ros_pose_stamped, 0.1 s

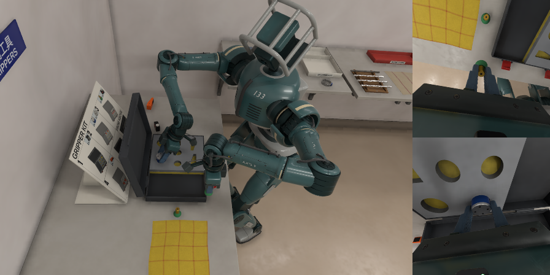R 486 -30 52, 40 -11 -91, 26 97 0, 39. L 419 256 162, 0 0 -100, -42 -91 0, 14. Base. Camera 762 738 999, -38 -60 -71, -89 45 9
right_pose: {position: {x: 0.4861, y: -0.0297, z: 0.0524}, orientation: {x: 0.129, y: 0.969, z: -0.028, w: 0.210}}
right_gripper: {position: 0.0393}
left_pose: {position: {x: 0.4192, y: 0.2564, z: 0.1624}, orientation: {x: -0.977, y: 0.215, z: 0.001, w: 0.001}}
left_gripper: {position: 0.0138}
base: {forward: 0.0000, left: 0.0000, turn_left: 0.000}

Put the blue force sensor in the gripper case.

right_pose: {position: {x: 0.4861, y: -0.0297, z: 0.0494}, orientation: {x: 0.129, y: 0.969, z: -0.028, w: 0.210}}
right_gripper: {position: 0.0325}
left_pose: {position: {x: 0.4192, y: 0.2564, z: 0.1626}, orientation: {x: -0.977, y: 0.215, z: 0.001, w: 0.001}}
left_gripper: {position: 0.0090}
base: {forward: 0.0000, left: 0.0002, turn_left: 0.000}
